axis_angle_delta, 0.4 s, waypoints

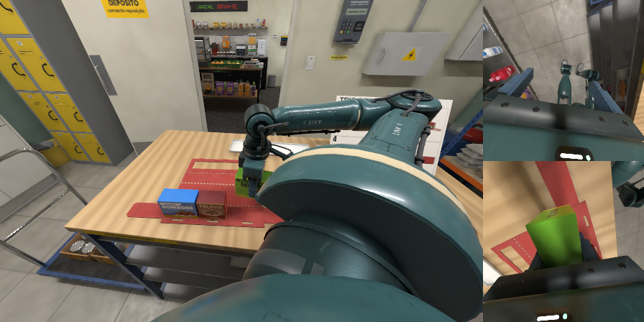R 243 -367 101, 0 0 -100, -35 94 0, 49. L 355 218 191, 0 0 -100, 0 -100 0, 110. Base. Head -54 38. Camera 80 -70 458, 46 -64 -61, -81 -58 0

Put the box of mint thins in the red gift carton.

right position: 0.0 1.9 -0.8; rotation: 0.08 0.06 0.99 6.9; gripper: 3.9
base: 0.0 0.0 0.0
